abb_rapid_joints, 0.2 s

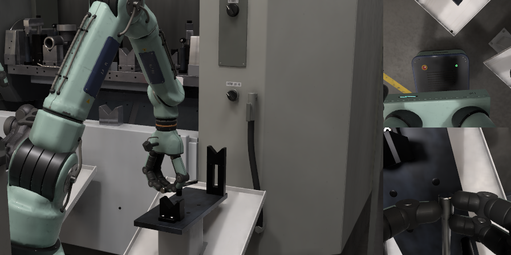R joints 28 6 -23 120 -28 47 -78, 311 -580 47, 0 0 -100, 90 43 0, 9, tips 0 -18 159, 15 14 160, -15 13 160. L joints -47 28 2 76 -51 112 103, 444 -73 358, 0 0 -100, 0 -100 0, 152, tips 0 92 177, 15 -91 178, -15 -91 178. Torso joints 311. Camera -1143 -122 556, 92 -34 -21, -34 -94 1
T_ROB_R: MoveAbsJ [28.0,5.6,-23.0,119.5,-28.4,47.5,-77.6], vmax, fine, tool0;
T_ROB_R: g_MoveTo 8.6;
T_ROB_R: Set_thumb [0.0,-17.5,158.6];
T_ROB_R: Set_index [15.2,14.1,160.0];
T_ROB_R: Set_middle [-15.2,13.1,160.0];
T_ROB_L: MoveAbsJ [-46.5,27.5,2.1,75.7,-50.9,112.5,103.1], vmax, fine, tool0;
T_ROB_L: g_MoveTo 152.3;
T_ROB_L: Set_thumb [0.0,92.1,176.6];
T_ROB_L: Set_index [15.2,-90.6,178.0];
T_ROB_L: Set_middle [-15.2,-90.6,178.0];
Set_torso [311.3];

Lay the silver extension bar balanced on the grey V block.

T_ROB_R: MoveAbsJ [28.2,5.7,-22.8,119.7,-28.4,47.1,-77.5], vmax, fine, tool0;
T_ROB_R: g_MoveTo 0.0;
T_ROB_R: Set_thumb [0.0,-4.9,151.3];
T_ROB_R: Set_index [15.2,3.9,154.0];
T_ROB_R: Set_middle [-15.2,3.2,154.5];
T_ROB_L: MoveAbsJ [-46.5,27.5,2.1,75.9,-50.8,112.2,103.3], vmax, fine, tool0;
Set_torso [318.4];
